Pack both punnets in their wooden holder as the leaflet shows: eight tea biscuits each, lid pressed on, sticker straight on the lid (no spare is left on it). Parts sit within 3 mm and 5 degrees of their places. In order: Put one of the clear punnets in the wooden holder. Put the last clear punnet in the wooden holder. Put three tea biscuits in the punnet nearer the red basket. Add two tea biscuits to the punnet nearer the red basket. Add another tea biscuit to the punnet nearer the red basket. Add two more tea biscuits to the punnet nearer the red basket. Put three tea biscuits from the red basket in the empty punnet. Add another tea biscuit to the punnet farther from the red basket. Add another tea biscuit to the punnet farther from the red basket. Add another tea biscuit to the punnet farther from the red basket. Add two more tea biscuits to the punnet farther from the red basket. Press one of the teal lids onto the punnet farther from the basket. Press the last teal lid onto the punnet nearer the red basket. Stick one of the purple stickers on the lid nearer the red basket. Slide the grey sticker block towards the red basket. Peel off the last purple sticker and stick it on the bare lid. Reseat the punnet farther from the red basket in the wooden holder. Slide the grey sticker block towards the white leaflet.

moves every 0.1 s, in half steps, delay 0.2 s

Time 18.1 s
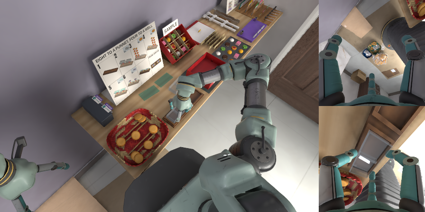C558 R535708371501600500576500435076t500452647i538523647m462523647e601626374 L416646272500600499578500562142t500582647i571459647m429459647e398603206

hold
hold
hold
hold
R501496498
R500488500502498501500
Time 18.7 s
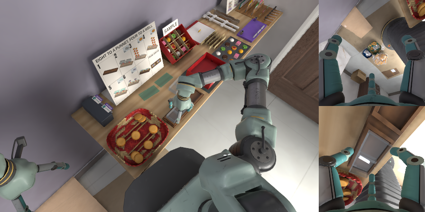C558 R535708371501600500576500435096t500444647i548528647m452528647e601626374 L416646272500600499578500562142t500582647i571459647m429459647e398603206

R500474500
R502462501
R502458507e505472497
R503458518
R505470535498498499500
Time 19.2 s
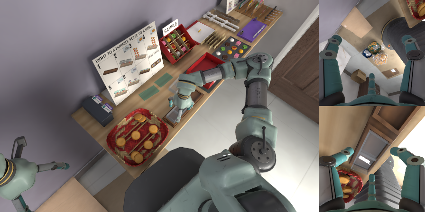C558 R535704371500600501576500436096t500444647i548528647m452528647e601624373 L416646272500600499578500562142t500582647i571459647m429459647e398603206

R506482552
R509492570
R509498583500498500500
R511500592
R511500596502496501500
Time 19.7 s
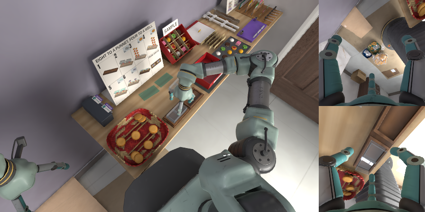C558 R536699382501600500577500436096t500444647i548528647m452528647e602621373 L416646272500600499578500562142t500582647i571459647m429459647e398603206

R513500597
R513502597
R511500596502498501500
R511500596
R511500596500498500500
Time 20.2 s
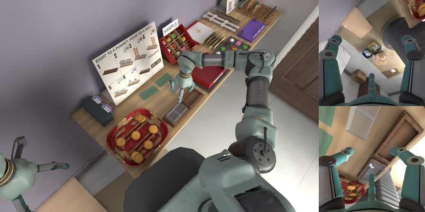C558 R538699400500600500578500438096t500444647i548528647m452528647e601621374 L416646272500600499578500562142t500582647i571459647m429459647e398603206

R510504593500498500500
R509516576
R507528557502498501500
R506534533
R503530516
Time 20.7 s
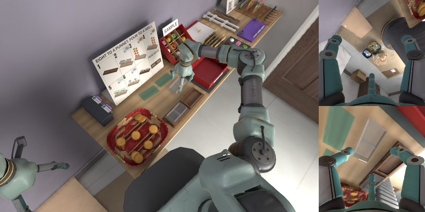C558 R540700418500600500579500439096t500444647i548528647m452528647e593622376 L416646272500600499578500562142t500582647i571459647m429459647e398603206

hold
R500510500
hold
hold
hold
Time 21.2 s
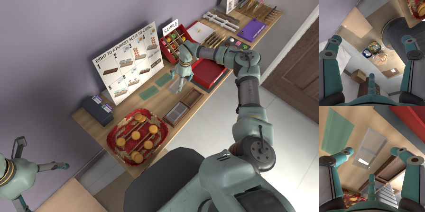C558 R540704421500600501579500439096t500444647i548528647m452528647e591625377 L416646272500600499578500562142t500582647i571459647m429459647e398603206

R503508499
R503512499
R503520499
R503524499
R503528499
R503530499
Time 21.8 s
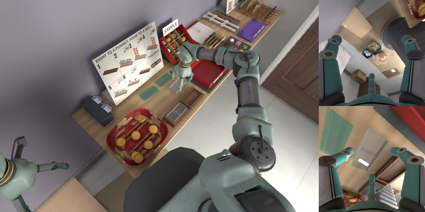C558 R540707421500600500579500439096t500444647i548528647m452528647e590626377 L416646272500600499578500562142t500582647i571459647m429459647e398603206

R503528499
R503522499
R503514499
hold
hold
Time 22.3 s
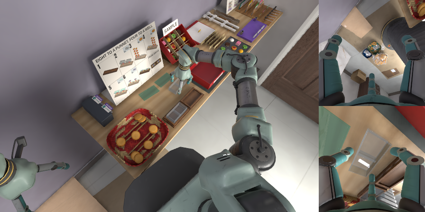C558 R540712421500600500579500439096t500444647i548528647m452528647e590628377 L416646272500600499578500562142t500582647i571459647m429459647e398603206

hold
Rt500504500i496498500m503498500
Rt500511500i491495500m510495500
Rt500504500i495497500m505497500
Ri498499500m501499500
Rt500500499i499500500m500499500
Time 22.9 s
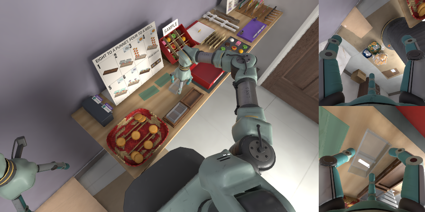C558 R540712421500600501579500439082t500451647i543525647m458525647e590629377 L416646272500600499578500562142t500582647i571459647m429459647e398603206

Rt500507499i493496499m508496499
Rt500503500i497498500m503499500
Rt500503500i497498500m503498500
Rt500507499i492495499m508495499
Rt500513498i485491497m514491497
Rt500512498i487492497
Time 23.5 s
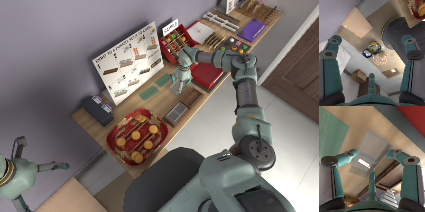C558 R540712421500600501579500439076t500453647i539523646m461523647e590629377 L416646272500600499578500562142t500582647i571459647m429459647e398603206

Ri492493499m507493499
Rt500508499i501495500m498496500
Rt500506500i506496501m494497501
Rt500505500i506497501m494498501
Rt500504500i506498501m494499501
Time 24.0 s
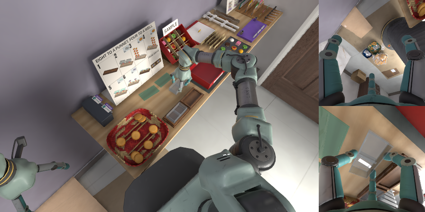C558 R540712421500600501579500439063t500455646i530521646m469521646e590629377 L416646272500600499578500562142t500582647i571459647m429459647e398603206

Ri505499500
Rt500503500i504500500m496499500
R501494498m497499500
R501486498
R501474498m498499500
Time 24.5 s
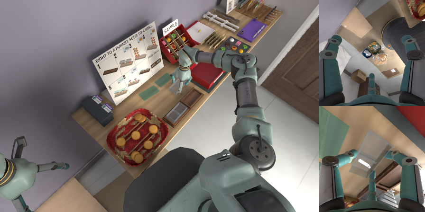C558 R540712421500600501579500439069t500454647i535521646m465522647e590629377 L416646272500600499578500562142t500582647i571459647m429459647e398603206

R501466496500502500500
R504462493
R511464487t500502499e511474497
R521474475500502500500e528478492
R533484462i502499500e544482487
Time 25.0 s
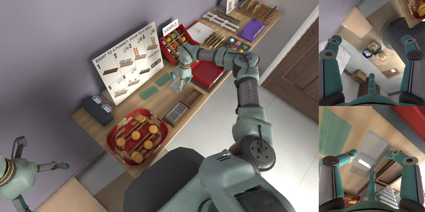C558 R540707421500600501579500439071t500454647i536522646m464522646e591626377 L416646272500600499578500562142t500582647i571459647m429459647e398603206

R544494447500504500500t500502500e558492483
R551498441e566494477
R554500435500504500500e572496473
R557502434e570498470
R555500434498504499500m499500500
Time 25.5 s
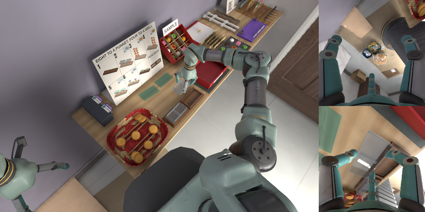C558 R547703414500600501578500437072t500454647i537522646m463522646e601623374 L416646272500600499578500562142t500582647i571459647m429459647e398602205

R551502439
R541506450
R530512465500502500500
R517516478
R510520488
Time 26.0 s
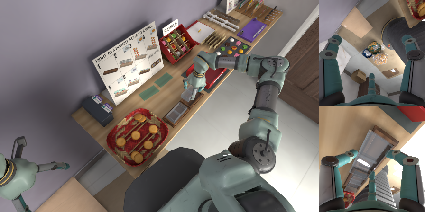C558 R557703402500600501577500436072t500454647i537522646m463522646e614623368 L416646272500600499578500562142t500582647i571459647m429459647e399603206

hold
hold
R501504498
hold
hold
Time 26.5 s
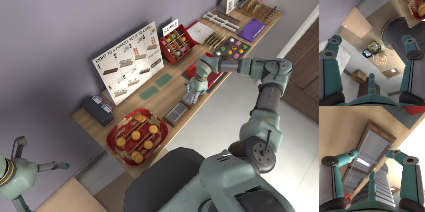C558 R559706399500600501576500435072t500454647i537522646m463522646e617625366 L416646272500600499578500562142t500582647i571459647m429459647e398603206

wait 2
R503502497
hold
R504504495
R501506496
R501510496
R501510498
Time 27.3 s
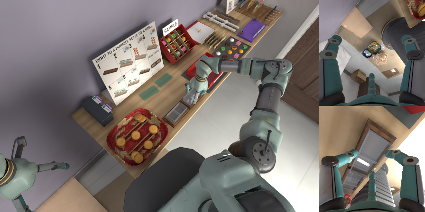C558 R559707399500600501576500435072t500454647i537522646m463522646e617625366 L416646272500600499578500562142t500582647i571459647m429459647e399603206

R501512498
R501510498
R501508498
R501506498
hold
